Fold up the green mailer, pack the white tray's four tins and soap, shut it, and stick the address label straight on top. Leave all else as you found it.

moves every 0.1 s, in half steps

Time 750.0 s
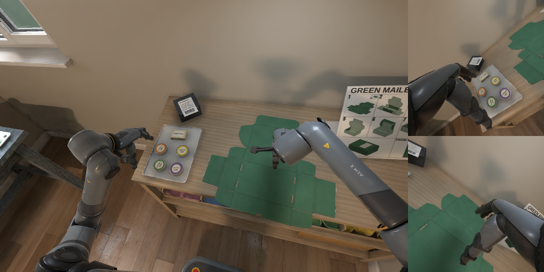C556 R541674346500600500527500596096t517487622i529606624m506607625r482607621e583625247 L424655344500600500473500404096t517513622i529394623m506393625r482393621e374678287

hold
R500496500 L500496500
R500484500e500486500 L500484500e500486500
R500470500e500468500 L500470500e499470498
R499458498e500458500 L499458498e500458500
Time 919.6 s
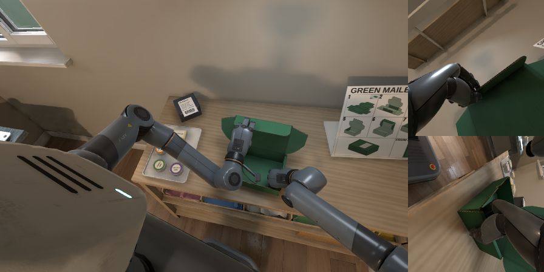C556 R548714334532587538406524523003t519540622i525561622m506558623r486543557e586628239 L519666368529550582483587453005t517460623i525439626m506439627r486457556e431621349

L490458465469500510500t500503500i500497500m500497500
L487458459473500510500t500509500i501493499m500493498r500502504
L483458457480500509500t500515500i501489499m500490498r500503506e482476510
L482460455483500507500t500515500i501490499m500491498r500502508e488482507
L485464456485500506500i500495500m500495499e490490503
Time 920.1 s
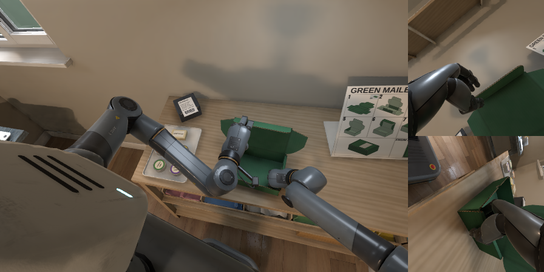C556 R548714334532587538406524523003t519540622i525561622m506558623r486543557e586628239 L515655355525568568476573436031t517476623i526427624m506428625r487460563e424615352

L492478473490500503500r500500504e496494502
Li500501500
Li500501500r500500502
hold
Lm500501500
hold
R504514498t501519492i499493498m500492497
R504510498t500499500i500499500m500499500
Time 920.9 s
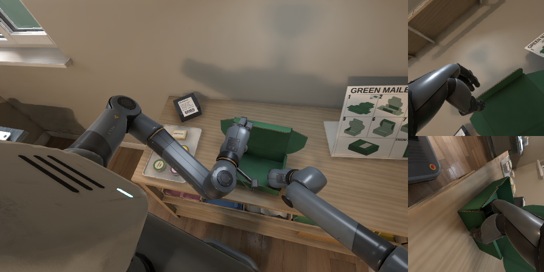C556 R548714334532587538406524523004t519539623i525561622m506558623r486543557e586628239 L514653353525570567476571434034t517478623i526428624m506428624r487460567e424614352

R504504498i500501500m500501500
R504498498t500499500i500502500m500502500
R503478496t500499500i500502500m500503500
R498448492t500498500i500502500m500503500
R498430492498500501500t499487500i501511501m500509501r500499503
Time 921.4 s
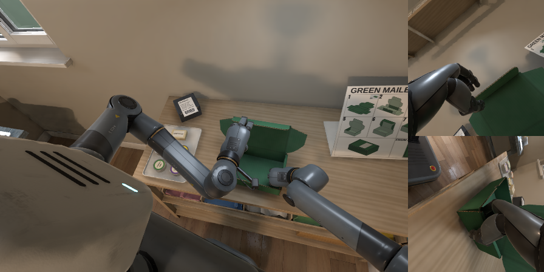C556 R548709333532587537406525523010t519536623i525564623m506561623r486543557e588625237 L514654353524571567475571434034t517478623i526428624m506428624r487460567e424614352

R503432496496502505500t499486500i501514501m500510501r500499505
R509448504490506510500t499489500i501510501m500508501r500499505
R516468509484510516500i500503501r500499505
R519484515480512522500i500498501r500499504
R521490514478512523500i500497500r500499504
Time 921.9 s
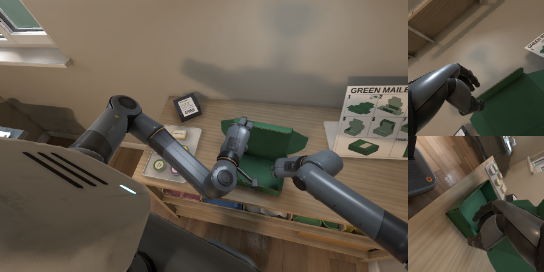C556 R551697333524594525405517527035t518522623i526576625m506571624r487541564e591616240 L514654353524571567476571434034t517478623i526428624m506428624r487460567e424614352

R521492514478512523500i500496500
R521496514480512522500t499499500m500501500
R515504510484508518500
R507514505
R500520500498502501500
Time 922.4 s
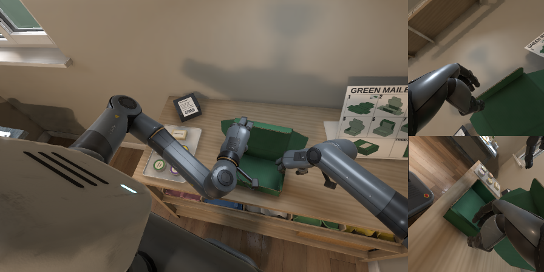C556 R555697336510599509406506533034t517522623i526572625m506572624r487541567e591617246 L514654353524571567475571434034t517478623i526428624m506428624r487460567e424614352

R499522498
R499518498
hold
hold
hold
R507514496m500500501
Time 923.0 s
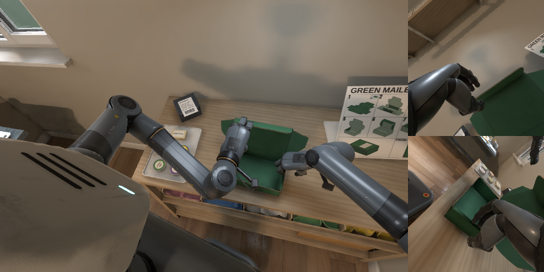C556 R554700336510599509406506534034t517521623i526572624m506572624r487541567e590618246 L514654353524570567476571434034t517478623i526428624m506428624r487460567e424614352

R509518495
R509518495
Ri500501501
Rm500502502
Ri500502501
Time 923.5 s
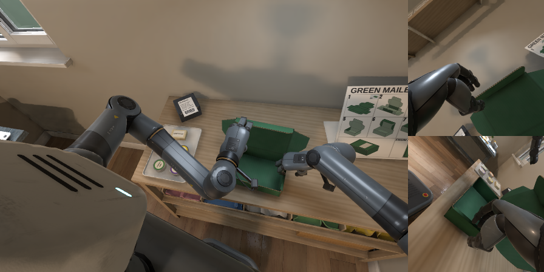C556 R555701336509599510406505534033t517521623i526571624m506570624r487541567e590619246 L514653353525570567476571434034t517478623i526428624m506428624r487460567e424614352

Rm500503502
hold
Ri500502501m500503502
Rm500504502
Ri500502500
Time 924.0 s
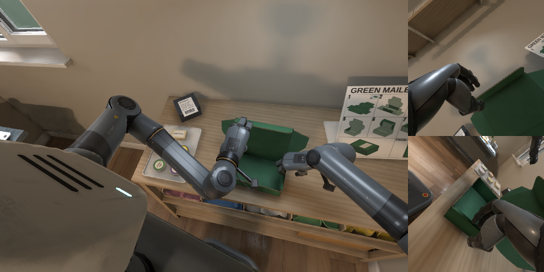C556 R555700336509599510406505534034t517521623i526571625m506571624r487541567e590619246 L514653353525570567476571434034t517478623i526428624m506428624r487460567e424614352

hold
Ri500499500m500502502 Lt500502500i500498500m500498500
R503502496t500501500i500499500m500501501 L480514504493502504500t500507500i501493500m500492500
R501480497t501509499i500495499m500497500r500500499 L450532504483506507500t500513500i501488500m500487500
R500460500t502518496i499490498m500492497r500500497 L430542506480508509500t500516500i501484500m500484500
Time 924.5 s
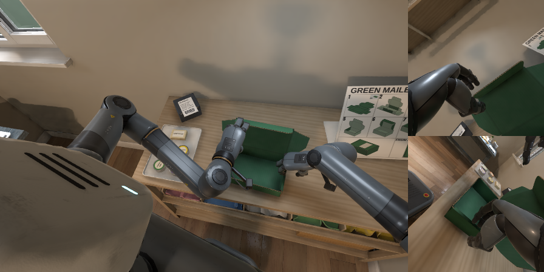C556 R555699335509599509406506534031t517523623i526570624m506571625r487541567e590618245 L509657353524575562472566430047t517485623i526421625m506421625r487460567e417613352

R503446501t502523494i499488497m500488496 L426544506479506507500t500516500i501485500m500485500e417472495
R510450501498518508500t499494502i500503501m500502501r500499500 L428542510479506507500e422464490
R521460509494542519500r500500503 L433542516480508509500e421460484
R529466516493554524500 L437544523481508510500e423458480
R529466516494556526500r500500501 L436546528480506509500e429460475
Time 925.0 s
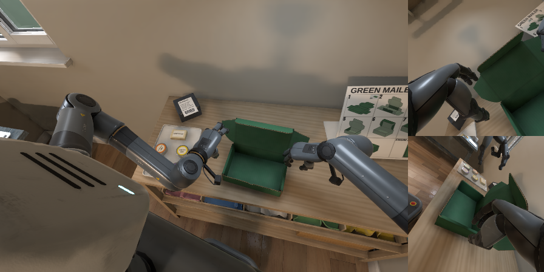C556 R559687337500600504418498557027t517526624i526569625m506569624r487540567e593612241 L490670356521587544463549421078t517501623i528406625m506406625r487460567e395603349

R526464515494556526500 L438542532480506509500e435460472
R526464513495556528500 L436542533480506509500e446458472
R525466512495556528500 L437542534481504508500
R525464512495556528500e506474474 L439542535482504510500
R526466513493556529500e505474477 L438542533481504510500
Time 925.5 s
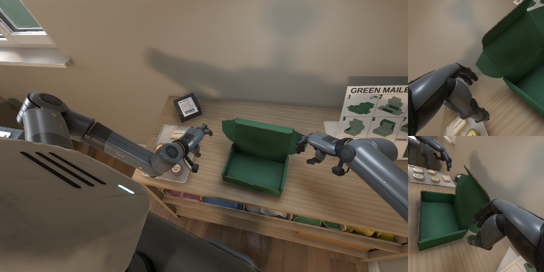C556 R565677341476597504461487591029t516524624i526569625m506570625r487540567e594607234 L472682364516595526456531416078t517501623i528406625m506406625r487460567e380593341

R527468517493556529500e504478482 L437542534481504508500
R527470520493556529500 L437544534481504508500
R528474521493554529500 L438544532482504510500
R527478524494554531500 L439542531484504509500
R528482526494556531500 L439544531484504509500
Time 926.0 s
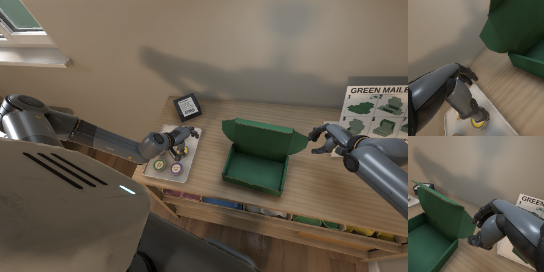C556 R572669347455588515516491598029t516524624i526569625m506570625r487540566e595603230 L455694373509599509451512414078t517501623i528406625m506406625r487460567e374589335

R529484528492556532500 L437544530482502510500e495494496
R527488529492554532500 L437544527482502510500e501494502
R520492521494540522500 L456530519489502506500
R509496509498518508500 L483512507
hold
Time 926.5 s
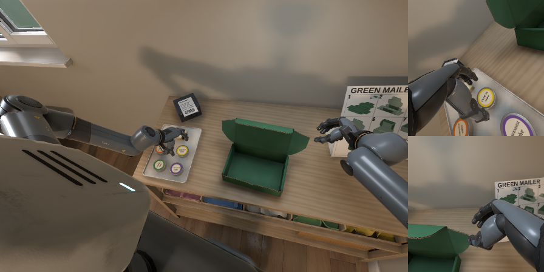C556 R577665354446579529553505585029t516524624i526569625m506570625r487540566e594609230 L442703378503600497449499414078t517501623i528406625m506406625r487460567e373589335

hold
hold
hold
R498500501
L499500498
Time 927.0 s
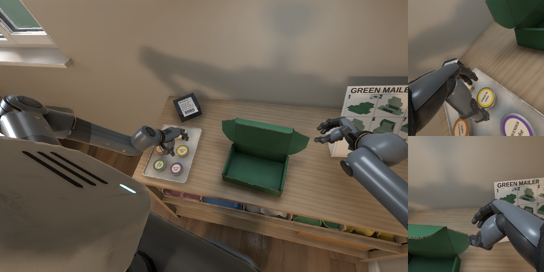C556 R577665354447579530553504585029t516524624i526569625m506570625r487540566e594609230 L442703378503600498449500414078t517501623i528406625m506406625r487460567e373589335

R497500499
hold
hold
L504526503
L506552503499498498500
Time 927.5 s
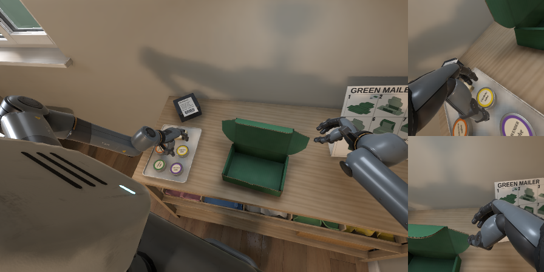C556 R577665354447579530553504585029t516524624i526569625m506570625r487540566e594609230 L442705378503600498449500414078t517501623i528406625m506406625r487460567e374590336

L505560502
L501556502
L500534500
hold
hold
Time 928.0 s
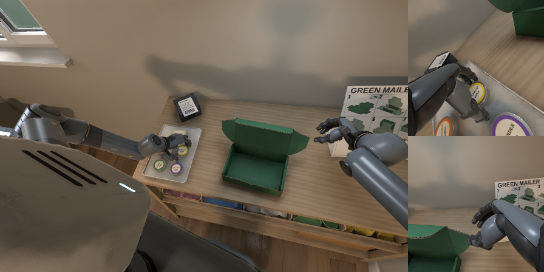C556 R577665354447579529553504585029t516524624i526569625m506570625r487540566e594609230 L443716378504600497449500414078t517501623i528406625m506406625r487460567e376600337

L499500498
Lt500496500i500503500m500503500
L500500500t500490500i499509500m500508500
Lt500487500i499513500m500512500
Lt500487500i499512500m500512500
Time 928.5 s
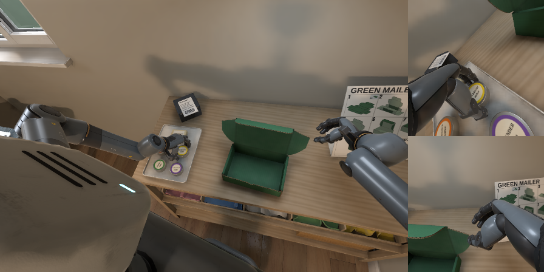C556 R577665354447579529553504585029t516524624i526569625m506570625r487540566e594609230 L443716378504600498449500414062t517492623i527415625m506414625r487460567e376600337

Lt500488500i499512500m500512500
Lt500497500i500501500m500500499
Lt501490500i500502500m500501499r500500498
Lt501483499i500505500m500504499r500500497
Li499507499m500507499r500500497
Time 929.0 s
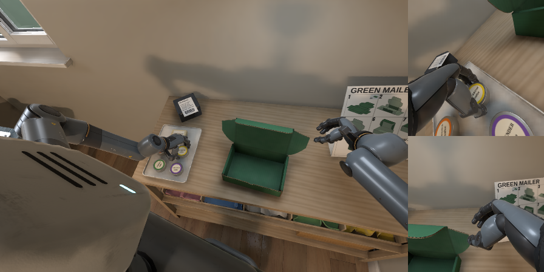C556 R577665354447579529553504585029t516524624i526569625m506570625r487540566e594609230 L443716378504600497449500414056t517489624i527417625m506416624r487460565e376600337

Lt501484498i499509499m500509499r500500497
L500494500i499510499r500500497
L502468499r500500497
L506438499i499509499r500500497e493446499
L518428495
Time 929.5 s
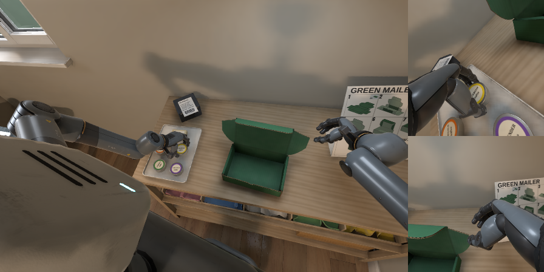C556 R576665354447579529553504585029t516524624i526569625m506570625r487540566e594610230 L443709378504600498449500414055t516489624i527418625m506417625r487460560e375594337

L527436490r500499497
L520462491
hold
Lr500499499
hold
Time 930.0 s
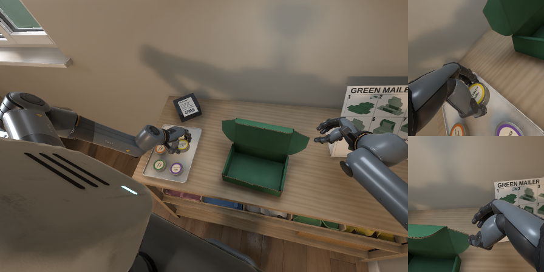C556 R577665354447579529553504585029t516524624i526569625m506570625r487540566e594610230 L447701377503600497449500414055t516489623i527419624m506418625r487458557e375588337

L507498496
L546496484500502500500
L587494471500504500500
L605492463e558514544
L606492461500502500500e569514547
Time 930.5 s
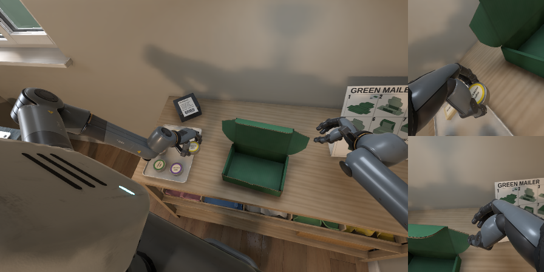C556 R576665354447579529553504585029t516524624i526569625m506570625r487540566e594610230 L462700371504600497448499415055t516489623i527419624m506418625r487458557e383590343

L603490460
L602484461500502500500
L602484458e579518532
L603488460500502500500t502483499m500507499r500499499e584516529
L605492459e590520524
